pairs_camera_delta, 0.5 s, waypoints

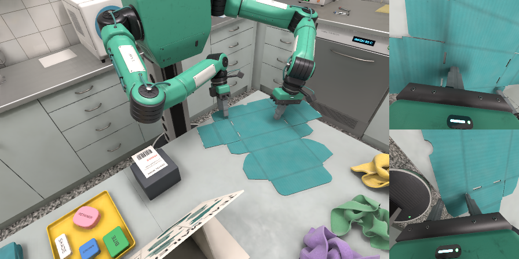R 126 -80 963, 18 90 39, 21 36 -91, 55. L 339 -55 902, -16 76 63, -95 5 -30, 0. Camera 625, -10 -72 -68

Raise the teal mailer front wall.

R: position x=+0 y=-7 z=-10 rotation rx=-2.4 ry=+0.6 rz=-0.4 grip=-1 | L: position x=+0 y=+6 z=+6 rotation rx=+0.2 ry=+0.0 rz=+0.1
